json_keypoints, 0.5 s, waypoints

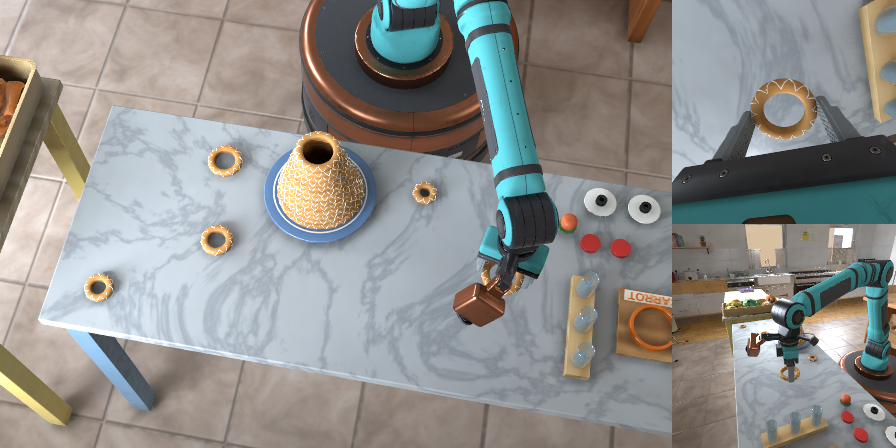R 794 394 102, 0 0 -100, 7 100 0, 76. Camera 1485 315 1620, -41 -15 -90, -33 95 -1
{"arm": {"points": [794.2, 394.8, 222.5, 790.8, 346.5, 102.6, 797.7, 442.2, 102.3]}}

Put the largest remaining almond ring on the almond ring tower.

{"arm": {"points": [789.8, 370.8, 334.7, 786.3, 323.6, 214.9, 792.9, 416.9, 214.5]}}
